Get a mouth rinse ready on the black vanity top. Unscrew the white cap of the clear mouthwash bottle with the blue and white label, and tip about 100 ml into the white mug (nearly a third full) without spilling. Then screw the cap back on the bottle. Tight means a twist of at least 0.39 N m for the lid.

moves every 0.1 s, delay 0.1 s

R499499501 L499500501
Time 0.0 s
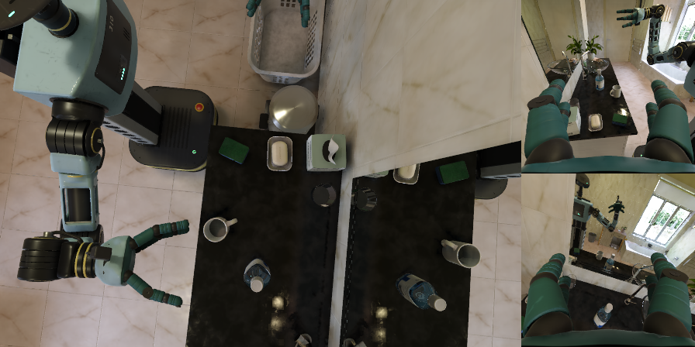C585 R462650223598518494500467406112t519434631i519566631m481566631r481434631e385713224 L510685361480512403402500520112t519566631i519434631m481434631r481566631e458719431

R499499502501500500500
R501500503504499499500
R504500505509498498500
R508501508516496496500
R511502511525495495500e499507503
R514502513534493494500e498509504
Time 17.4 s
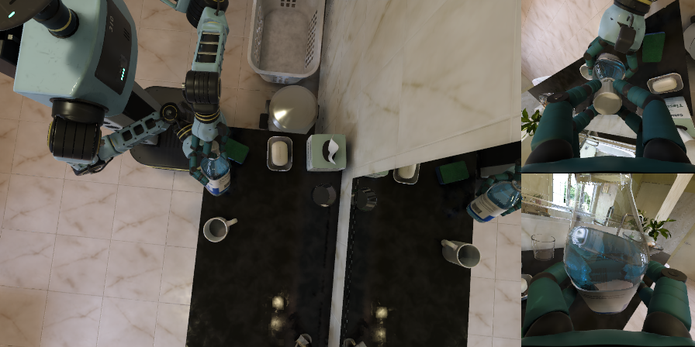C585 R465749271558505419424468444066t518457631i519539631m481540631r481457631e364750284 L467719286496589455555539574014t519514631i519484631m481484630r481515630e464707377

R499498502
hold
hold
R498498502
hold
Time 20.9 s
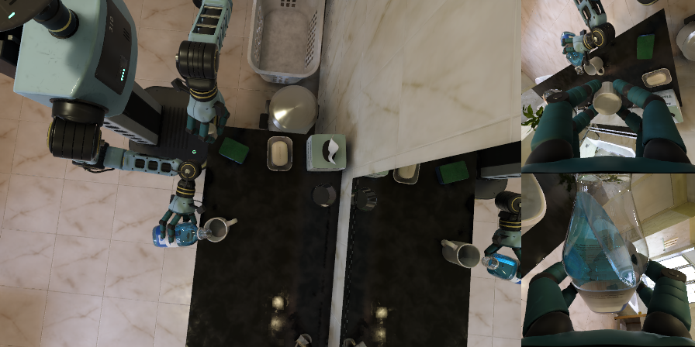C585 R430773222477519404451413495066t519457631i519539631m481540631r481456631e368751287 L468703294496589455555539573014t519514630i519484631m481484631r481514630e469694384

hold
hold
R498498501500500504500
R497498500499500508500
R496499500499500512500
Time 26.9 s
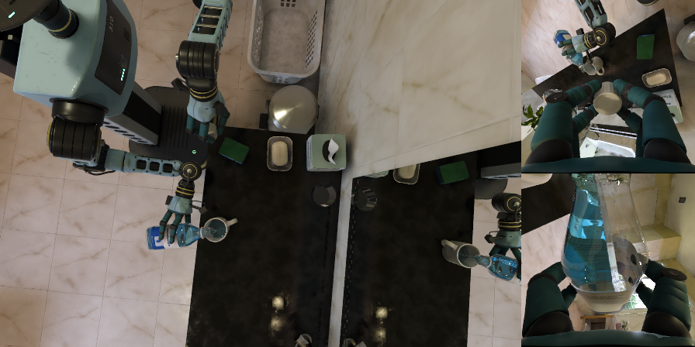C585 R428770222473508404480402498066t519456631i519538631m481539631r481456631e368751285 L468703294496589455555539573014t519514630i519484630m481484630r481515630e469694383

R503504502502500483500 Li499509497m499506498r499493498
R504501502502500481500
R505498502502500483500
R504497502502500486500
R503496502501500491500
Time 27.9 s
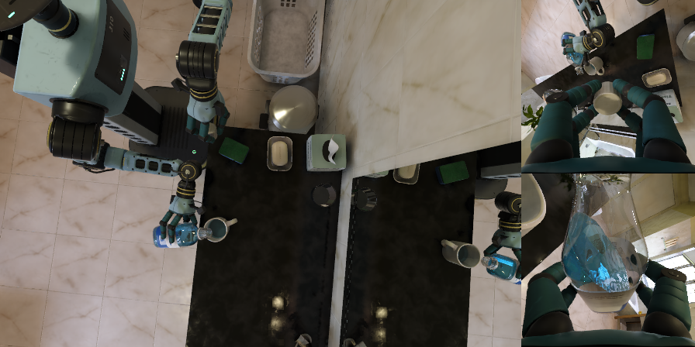C585 R431772222477519405450413494066t519456631i519538631m481539631r481456631e368751287 L468703294496589455555539573013t520514630i519484630m481484630r481515630e469694383

hold
hold
R503488507500499499500
R507477513500497497500
R511467520500495494500
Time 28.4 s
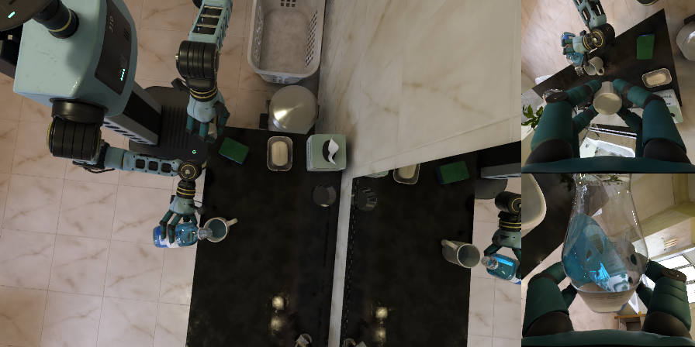C585 R431772222477519405450413494066t519456631i519538631m481539631r481456631e368751287 L468703294496589455555539573013t520514630i519484630m481484630r481515630e469694383

R515461525500492491500
R517460528499490488500e495498501
R519462530499488486500
R519469530499486485500
R519475529500485484500
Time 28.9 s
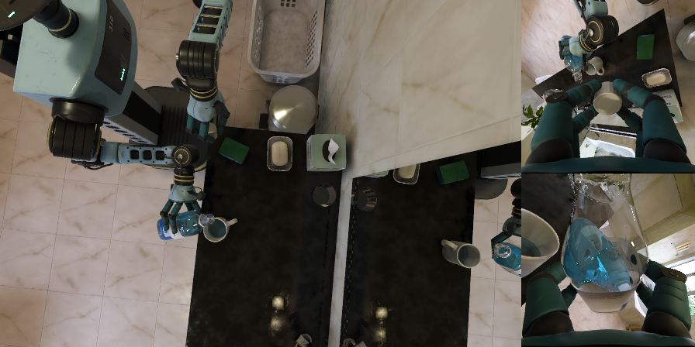C585 R438757232492522403440421487066t519457631i519538631m481539631r481456631e366751289 L468703294496589455555539573013t520514630i519484630m481484630r481515630e469694383

R520484528500485484500
R521490528500485484500
R521495528499485484500
R520497528500485483500
R519497529500485483500
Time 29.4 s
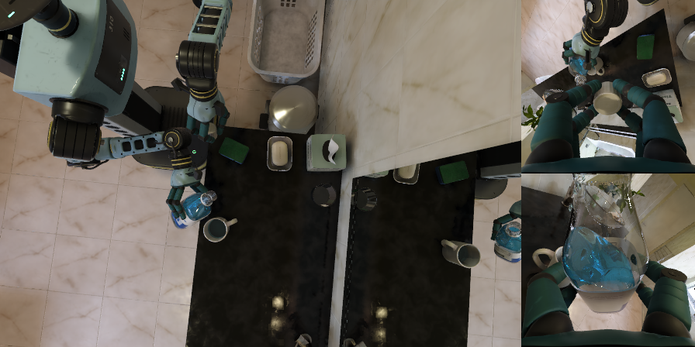C585 R448750244518521404427437473066t519457631i519538631m481539631r481456631e362749288 L468703294496589455555539573013t520514630i519484630m481484630r481515630e469694383

R517497530500485483500
R517497532500485484500i500485498m500485498
R517497534500485484500
R520497537500485484500
R521498540500486485500
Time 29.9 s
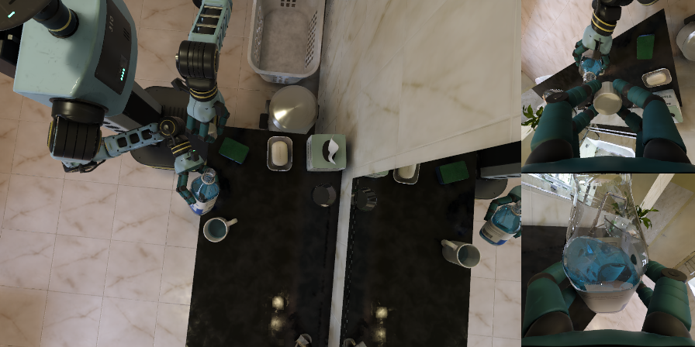C585 R456749257542514410422456456066t519457631i519538631m481539631r481456631e360748285 L468703294496589455555539573013t520514630i519484630m481484630r481515630e469694383

R520498538499489488500
R517498533499492492500
R511498522500495495500
R505499512500497498500
hold
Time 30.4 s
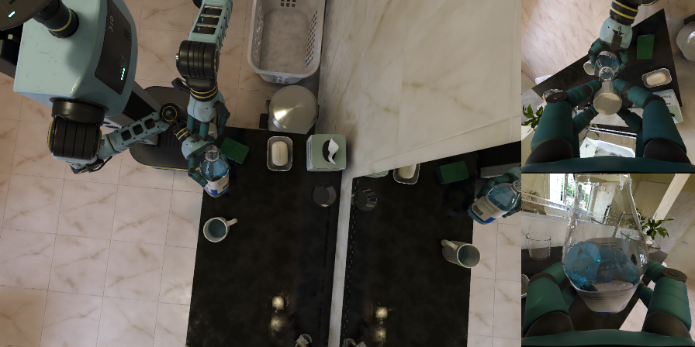C585 R464749271556506418423468445065t519457631i519538631m481539631r481456631e364749285 L468703294496589455555539573013t520514630i519484630m481484630r481515630e469694383

hold
hold
hold
R499498501 L499511497
L498523492
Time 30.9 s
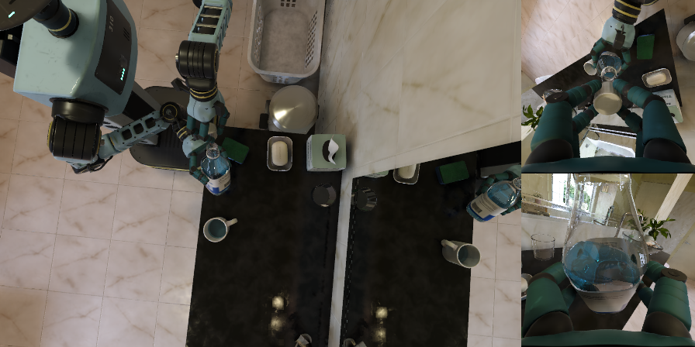C585 R465749272557505418423468444065t519457631i519538631m481539631r481456631e364750285 L468703294496589455555539573013t520514630i519484630m481484630r481515630e469694383

L498528490
L498525490
L498519492t499493497i499510497m499508498r499491496
L498513495t499494498i499508498m499506499r499492497
L498509497
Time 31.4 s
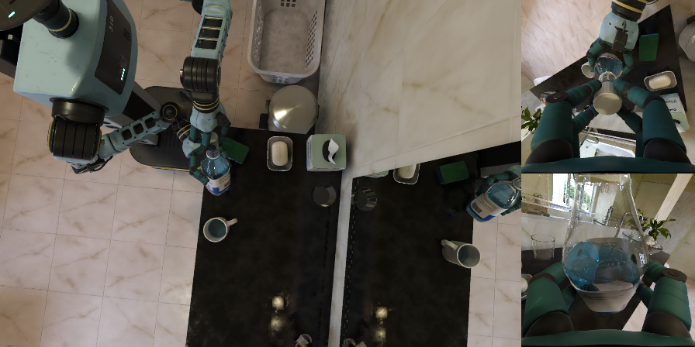C585 R465749272557506418423468444065t519457631i519538631m481539631r481456631e364750285 L467712290496590456555539574013t520513630i519484630m481484630r481514630e468699382

L498507498
L498507498t499495498i499510496m499507497r499493497
L498506498
L499504499
hold
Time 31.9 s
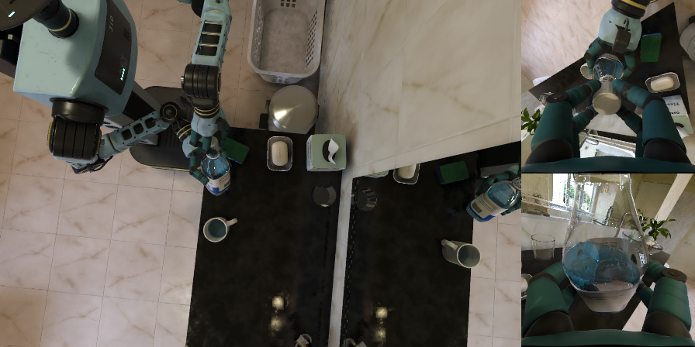C585 R465749272557505418423468444065t519457631i519538631m481539631r481456631e364750285 L467716288496589455555539573013t520513630i519483630m481484631r481514630e467700382

L499500501
hold
hold
L498504499
L498509496
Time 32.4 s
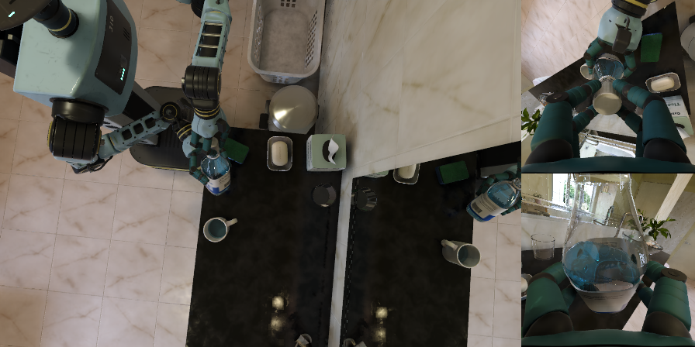C585 R465749272557505418423468444065t519457631i519538631m481539631r481456631e364750285 L467717288496589455555539573013t520513630i519484630m481484630r481514630e467700382

L498511495
L498510496500503498500
L499506498499520490500
L499502500498539480500
L499501500497553473500
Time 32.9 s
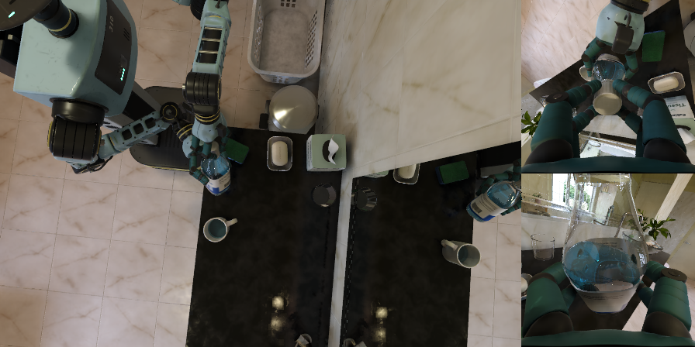C585 R465749271557506418423468444065t519457631i519538631m481539631r481456631e364750285 L467721286496590456561537570013t520513630i519484630m481484630r481514630e467702381

L499500501497559470500t499493497i499511496m499509497r499491496
L499500500497561469500i499512496m499510497r499490496
L499500500498562469500t499492497r499489496e501495501
L499500500497562469500m499511496
L498501501498558471500
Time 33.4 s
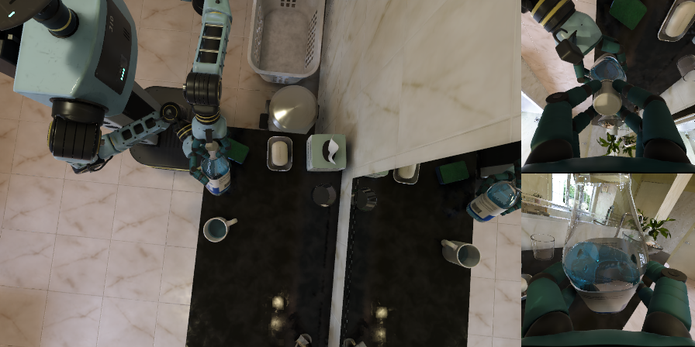C585 R465749271557505418423468444065t519457631i519538631m481539631r481456631e364750285 L467721286496589455600503497013t520513630i519484630m481484630r481514630e468698382

L498501501498541479500
L499500501499522488500
L499500501
hold
hold
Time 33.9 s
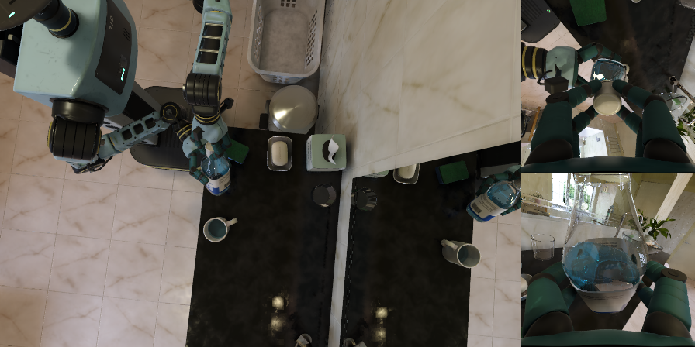C585 R465749271557505418423468444065t519457631i519538631m481539631r481456631e364750285 L467721286496589455581477446013t520513630i519484630m481485630r481514630e468696382

hold
Rt500517499i500478497m500478497r500526497 L498500501499520490500t499488495i499519492m499517493r499483493
Rt500519498i500474495m500474495r500530495 L498500501498541480500t499486494i500522490m499520491r500480491
Rt500519498 L498500501497555472500i500523490
Rm500473495 L499501501497560470500
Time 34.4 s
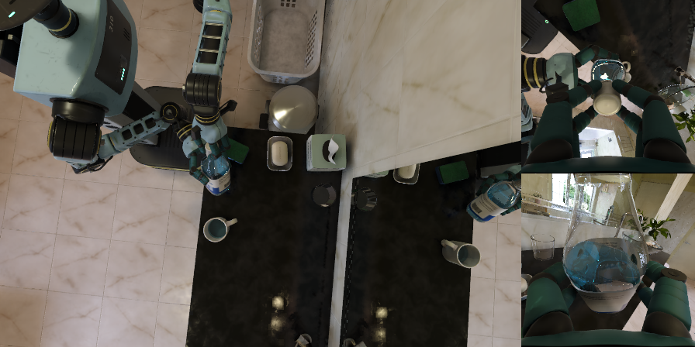C585 R465749271557505418423468444064t519458631i519538631m481539631r481457631e364750285 L467721286496589455566469432012t520512630i519484630m481485630r481513630e468696383

L498501501497561469500
L498500501497562469500
L498500501497562469500
L499500501497562469500
L499501501497562469500
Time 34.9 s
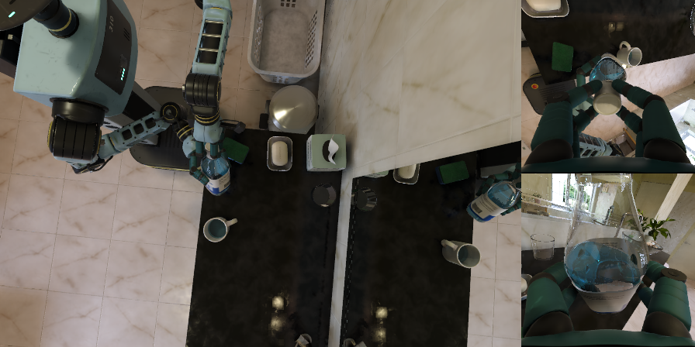C585 R465749271557505418423468444064t519458631i519538631m481539631r481458631e364750285 L466721286496590456474456414011t520512630i519485630m481485630r481513630e469693384

L499501502497558471500
L499501502498542479500
hold
hold
hold
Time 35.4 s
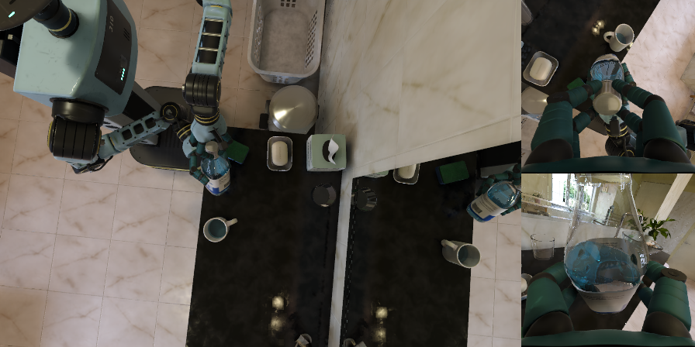C585 R465749271557505418423468444064t519458631i519538631m481539631r481458631e364750285 L466721286496590456413475458011t520512630i519485630m481485630r481513630e469691384

hold
hold
hold
L499500501499520490500t499480490i500531482m500530484r500471483
L499500501498541480500t499477487i500535478m500534480r500467479e500501501
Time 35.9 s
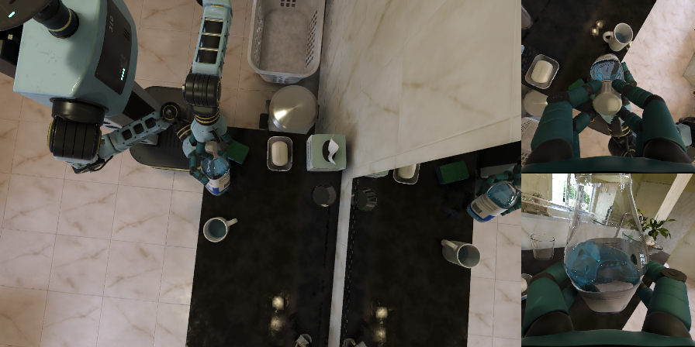C585 R465749271557505418423468444064t519458631i519538631m481539631r481458631e364750285 L466721286496590456412476460011t520512630i519485630m481485630r481513630e469691384

L499500501497555472500i500535477m500534479r500467478
L499500502497560470500r500467478
L499500502497559471500
L499500502498555473500
L499501501498546477500t498480489i500532481m500529483r500469481
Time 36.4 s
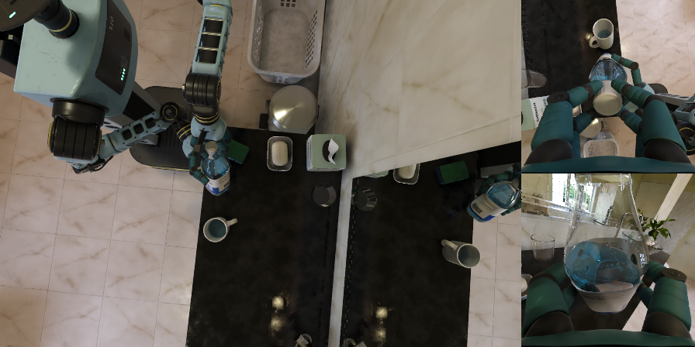C585 R465749271557505418423468444064t519458631i519538631m481539631r481458631e364750285 L467721286496589456405510529009t521511629i519485630m481487630r481513629e470690385

L499500501498537482500t497480489i500534479m500529482r500468479
L498500501499524488500t497479488i500536477m500530481r500466477
Lm500528482
Li500535478m500528481r500468479
hold
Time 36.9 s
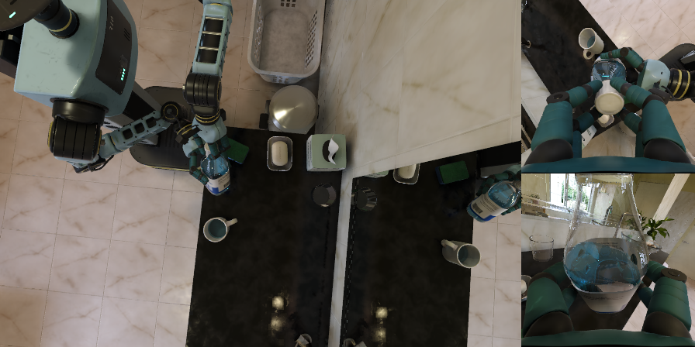C585 R465749272556505417422469445063t519459631i519538631m481539631r481458631e364750285 L467721286496589456433531568008t523509628i519485630m481492628r481512629e470689385

hold
hold
hold
hold
hold
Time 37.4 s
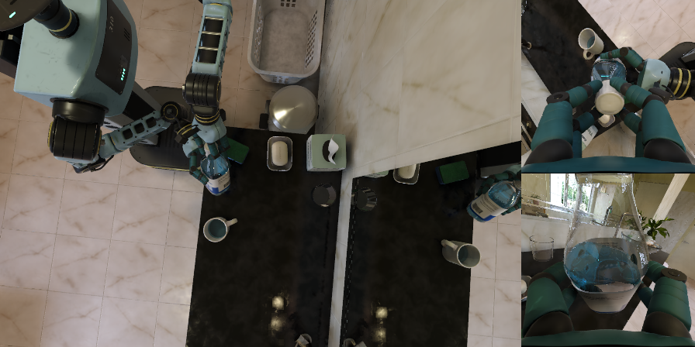C585 R465749272556505418422469445063t519459631i519538631m481539631r481458631e364750285 L467721286496589455434531568008t523509628i519485630m481493628r481512629e470689385

Lt495484491i500530483m500522485r500473484
Lt496500498i500510495m500501497r500494496
Lt496520503i500486501m500478503r500518502
Lt496525503i500479501m500471503r500524502
Lt497530502i500476501m500467503r500526501
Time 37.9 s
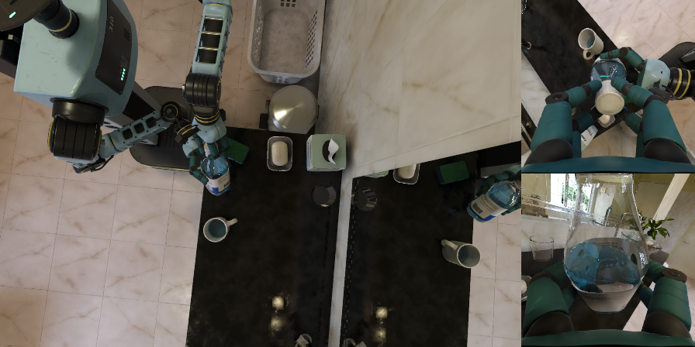C585 R465749272556505418422469445063t519459631i519538631m481539631r481458631e364750285 L467721286496589456434531568013t523512628i519483629m481491628r481515629e470689385

Lt497521500i500485501m500481501r500520500
Lt498506500i500494500m500493500r500507500
Lt499498500r500500501
L499496504i500501500m500501500r500497500
L500490507
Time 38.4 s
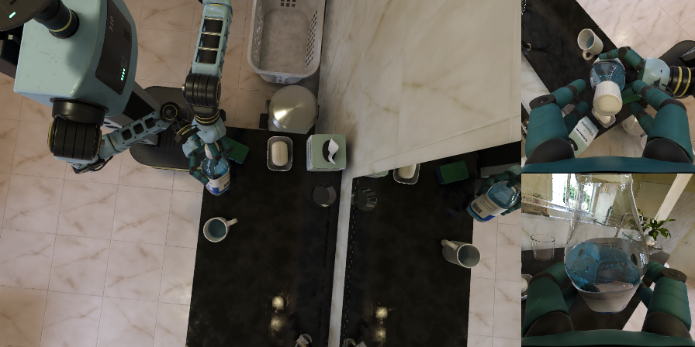C585 R465749272557505418423468444063t519459631i519538631m481539631r481458631e364750285 L466722286496590456435531569061t518540631i519462631m481462631r481540631e470689385

L500483512
L501477518m500501500
R504498496 L501475526
R511498488501500500500e510503494 L501474533
R520498477502500499500 L502477540
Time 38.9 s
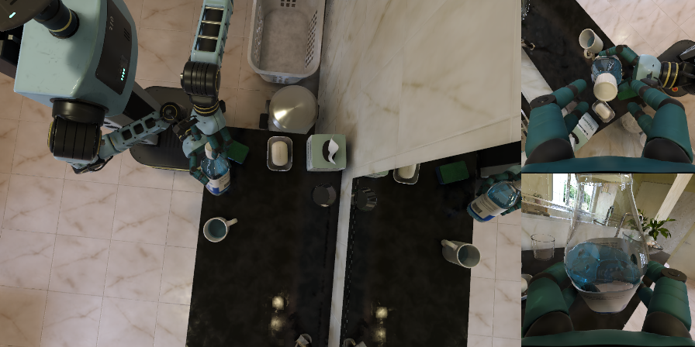C585 R465749271557505418423468444063t519459631i519538631m481539631r481458631e364750285 L467715291496589455435532569058t518537631i519463631m481462631r481537631e471686389

R526497468503500499500i499473494m499473494r499528495 L503480544
R531496459504499500500 L503485545
R533495452506499500500 L503487543e501503535
R532494446508499499500 L502488539e500505529
R530494442509499499500e516502489 L502489533e499503525
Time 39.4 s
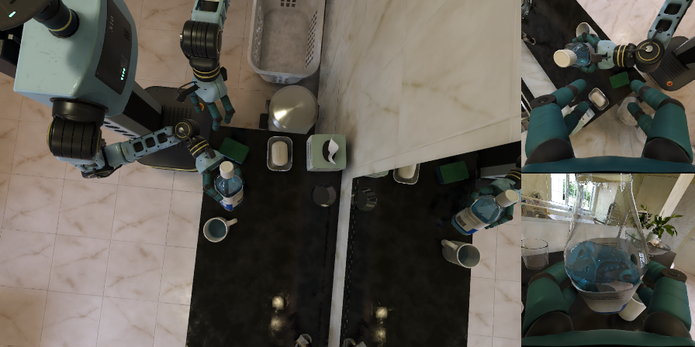C585 R477749257558509419423471442063t519459631i519538631m481539631r481458631e372753280 L469707308496589455435532569058t518537631i519463631m481463631r481537631e472685404

R528494439509498499500e524500476 L501491523
R525495437510498499500e524499470
R522496436511499499500e523498467
R519499435511499499500e521495469
R516502435512499499500e518492469
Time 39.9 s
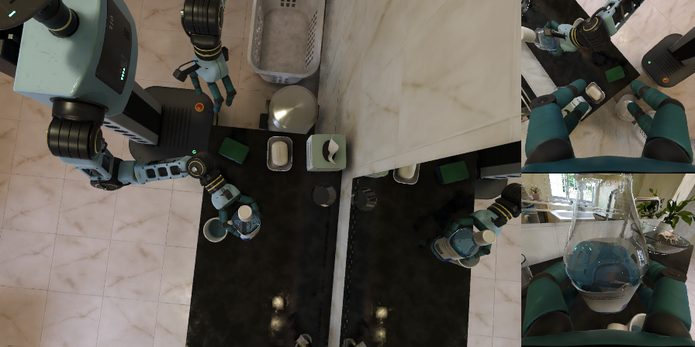C585 R489748230559520422424481438063t519459631i519538631m481539631r481458631e382753270 L470704317496589455435532569058t518537631i519463631m481463631r481537631e472686411

R513506435512498499500e516490468 L498499502
R510513437512498499500e513488469
R507521439512499499500e511488471
R504531446511499499500e509489477
R502541454510499499500e509492484
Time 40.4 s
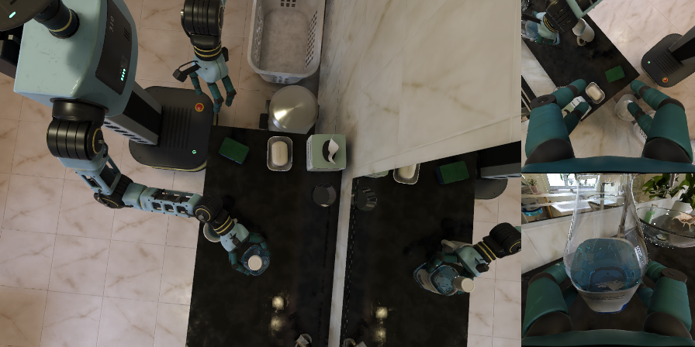C585 R496754203561533428425493434063t519459631i519538631m481539631r481458631e388749258 L470704317496590456435531569058t518537631i519463631m481463631r481537631e472686411

R500545467507499499500e508497493
R499545479e509501501
R498539490e508503506
R498531497i499474495m499473495r499528496e508504508
R498520501e506503506
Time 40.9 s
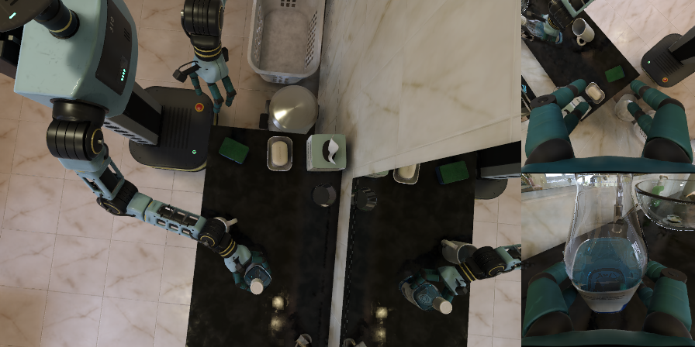C585 R497772188562539432426500433063t519459631i519538631m481539631r481458631e392748255 L470704317496590456435531569058t518537631i519463631m481463631r481537631e472686411

R498510501e504502503
Ri499473495m499473495r499528496e502500500
hold
Ri499473495m499473495r499528496
Ri499473494m499473494r499528495
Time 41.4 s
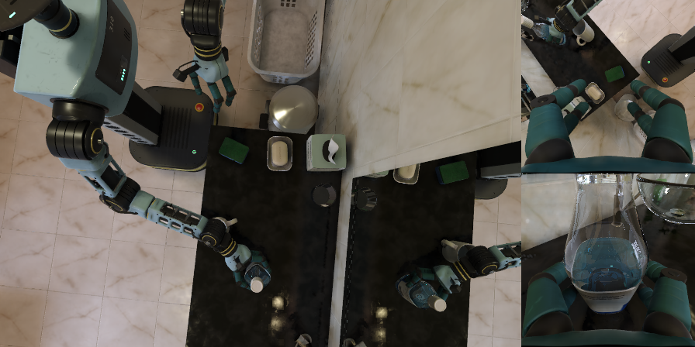C585 R497778188562539432426500433063t519459631i519538631m481539631r481458631e393748256 L470704317496590456435531569058t518537631i519463631m481463631r481537631e472686411

Rt500512499i499481497m499481497r499520498
Rt500504500i500494500m500494500r500506500
R498499502t500499500i500501500m500501500r500499500
Rt500497500i500503500m500503500r500497500
Rt500496500i500506500m500506500r500496500
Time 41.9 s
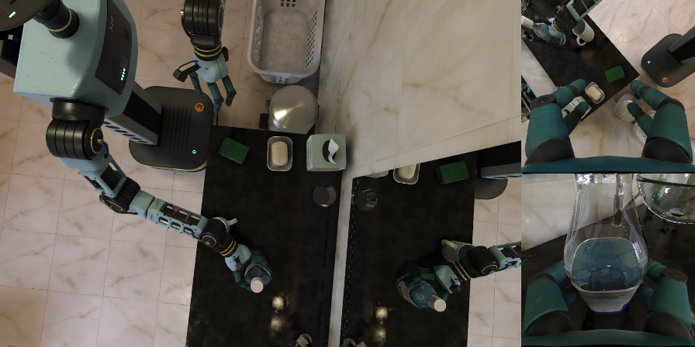C585 R497778188562539432426500433067t519457631i519540631m481541631r481456631e393748256 L470704317496590456435531569058t518537631i519463631m481463631r481537631e472686411

Rt500483500i500520500m500519500r500483500
R499499501t500475499i500527499m500526499r500477499
Rt500483500i500521499m500520499r500482499
Ri500510499m500510499r500492500
Rm500502500r500499500
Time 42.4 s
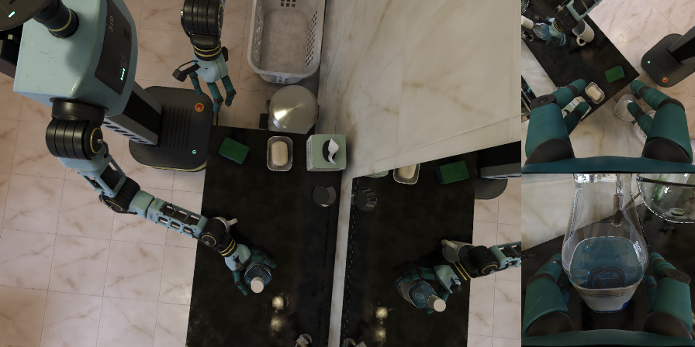C585 R497778188562539432426500433112t519433630i519564631m481564631r481435631e393748257 L469704317496590456435531569058t518537631i519463631m481463631r481537631e472686411

R498497502
R495492505t500501500
R491485509
R487476514
R483469519
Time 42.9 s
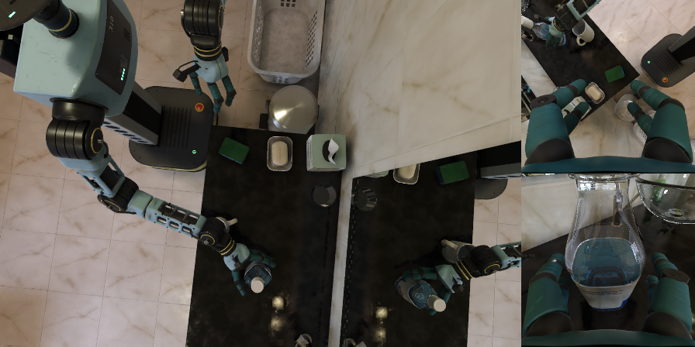C585 R495776189562539432426500433112t519434631i519566631m481566631r481434631e391748257 L470704317496590456435531569058t518537631i519463631m481463631r481537631e472686411

R479462523e474497499
R477459525e473496499
R477458525e475495499
R478460524e479496501
R481465521e483497501
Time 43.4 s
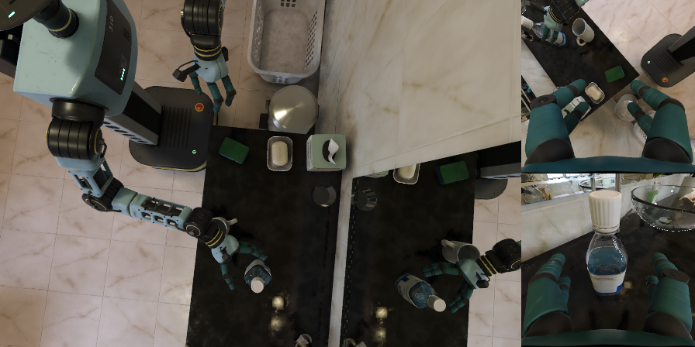C585 R487761198562539432426500433112t519434631i519566631m481566631r481434631e380747257 L469704317496590456435531569058t518537631i519463631m481463631r481537631e472686411

R484471518e488497501
R490482512
hold
hold
R499498501
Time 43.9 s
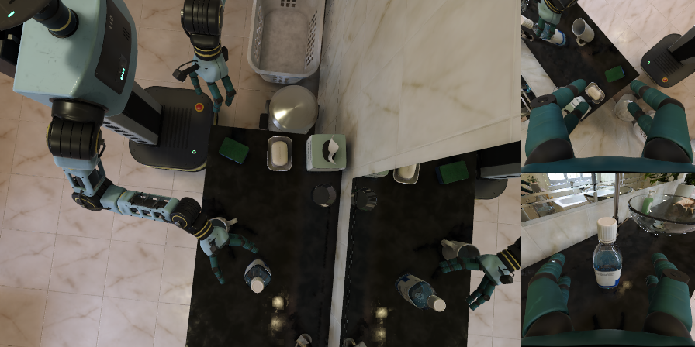C585 R482751205562539432426500433112t519434631i519566631m481566631r481434631e374746257 L469704317496590456435531569058t518537631i519463631m481463631r481537631e472686411

hold
hold
hold
hold
hold
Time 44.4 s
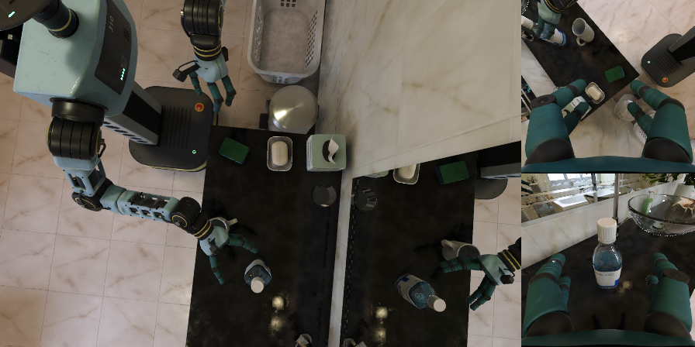C585 R481750205562539432426500433112t519434631i519566631m481566631r481434631e374746257 L469704317496590456435531569058t518537631i519463631m481463631r481537631e472686411

hold
hold
hold
hold
hold
